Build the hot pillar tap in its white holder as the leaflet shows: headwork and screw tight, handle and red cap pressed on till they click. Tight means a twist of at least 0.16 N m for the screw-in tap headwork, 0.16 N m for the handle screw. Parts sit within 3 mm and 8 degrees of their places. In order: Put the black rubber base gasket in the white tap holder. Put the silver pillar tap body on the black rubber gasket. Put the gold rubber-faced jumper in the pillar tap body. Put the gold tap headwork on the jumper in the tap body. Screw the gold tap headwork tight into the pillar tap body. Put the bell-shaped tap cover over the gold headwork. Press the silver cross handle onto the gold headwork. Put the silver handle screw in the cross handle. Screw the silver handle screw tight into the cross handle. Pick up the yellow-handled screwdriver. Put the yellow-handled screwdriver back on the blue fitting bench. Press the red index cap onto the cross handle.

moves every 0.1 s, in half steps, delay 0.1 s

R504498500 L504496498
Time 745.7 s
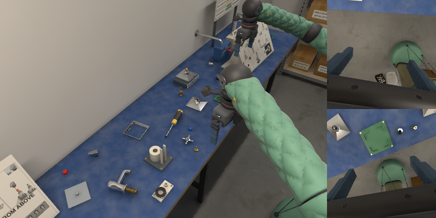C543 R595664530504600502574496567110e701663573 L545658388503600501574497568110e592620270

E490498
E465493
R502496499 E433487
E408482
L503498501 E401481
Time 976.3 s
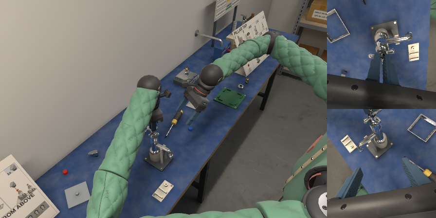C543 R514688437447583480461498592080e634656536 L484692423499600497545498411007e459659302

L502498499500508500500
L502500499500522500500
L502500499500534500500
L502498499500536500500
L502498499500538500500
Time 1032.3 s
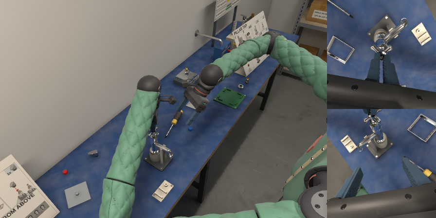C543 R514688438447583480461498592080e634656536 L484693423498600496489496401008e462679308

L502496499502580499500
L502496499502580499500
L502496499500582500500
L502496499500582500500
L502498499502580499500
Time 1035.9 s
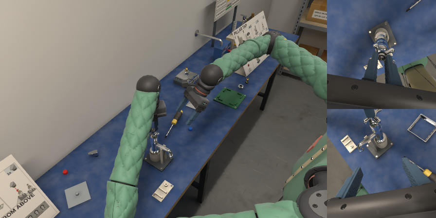C543 R514688438447583480461498592080e634656536 L483693425505600497597496523015e464687311

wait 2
L502498499501500502497
hold
L504498498500500500500
L504496498500500500497
L502496499
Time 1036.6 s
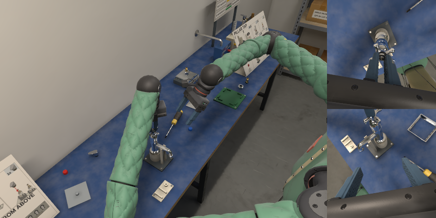C543 R514688438447583480461498592080e634656536 L483693425504600497597497523012e464687311

L502496499500500500497
hold
hold
hold
hold
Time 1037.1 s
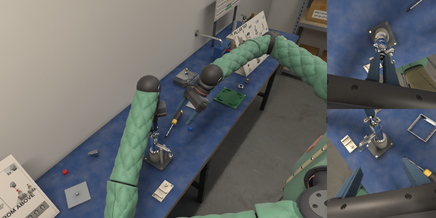C543 R514688437447583480461498592080e634656536 L483693425504600497597497523008e464687311

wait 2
L502496499500508500500
L502496499500536500500
L502496499500566500500
L501496497502580499500
L501496497502582499500
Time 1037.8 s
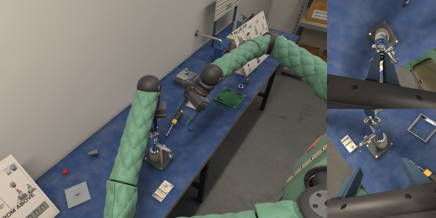C543 R514688437447583480461498592080e634656536 L483693425503600496600497498008e464686311

L501496497500582500500
L502496499500582500500
L502496499502582499500
L502496499501582497500
L501496497500582500500
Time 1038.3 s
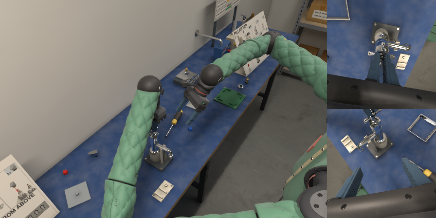C543 R514688438447583480461498592080e634656536 L484693424501600495572496431008e463683309

L502496499500582500500
L502496499500582500500
L502496499502582499500
L502496499502582499500
L502496499500582500500
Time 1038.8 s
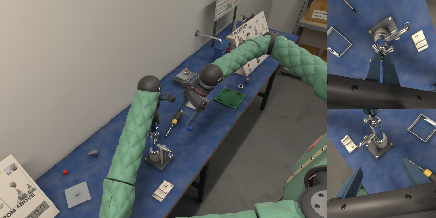C543 R514688438447583480461498592080e634656536 L484693423498600496506496400008e462680308

L502496499500582500500
L502496499502582499500
L502496499502580499500
L502496499500582500500
L502496499500582500500
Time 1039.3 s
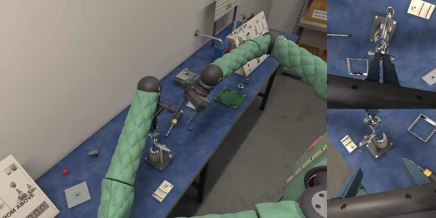C543 R514688437447583480461498592080e634656536 L484693422497600499442497418008e462677306

L502496499502582499500
L502496499501574497500
L502496499500544500500
L502496499500516500500
hold
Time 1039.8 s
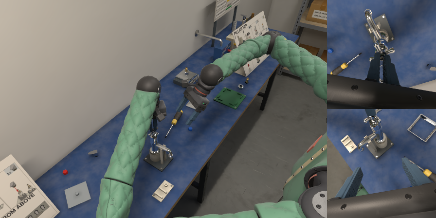C543 R514688437447583480461498592080e634656536 L483693422497600501403498476008e461675306

hold
L502498499500500500507
hold
hold
hold
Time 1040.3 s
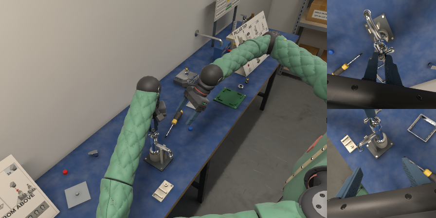C543 R514688437447583480461498592080e634656536 L483693422498600501403498477015e461676306

hold
L502496499500492500500
L504496498500458500500
L504498498500424500500
L504498498499408503500
L502496499499406503500
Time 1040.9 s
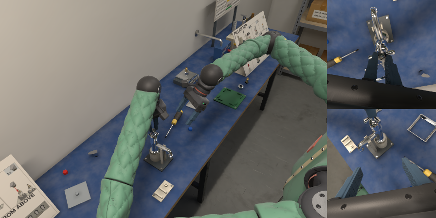C543 R514688437447583480461498592080e634656536 L483693422497600500413498450015e461677306

L502496499498406501500
L501498497500406500500
L501498497500406500500
L501496497498406501500
L502496499498406501500
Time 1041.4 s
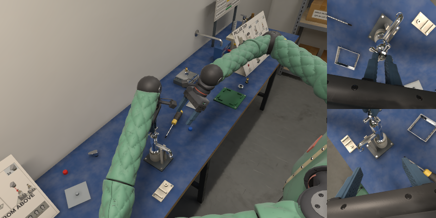C543 R514688438447583480461498592080e634656536 L484693422497600498472497404015e462680307

L502498499499406503500
L504498498499406503500
L504496498500404500500
L502498499500406500500
L502498499498406501500
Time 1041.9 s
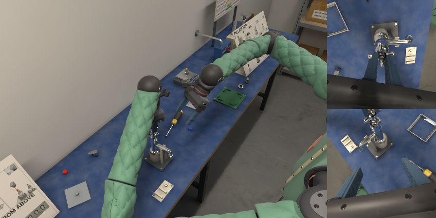C543 R514688438447583480461498592080e634656536 L485693424500600496562496422015e463683309

L502496499498404501500
L502496499500404500500
L502498499500406500500
L504498498498408501500
L504498498498440501500
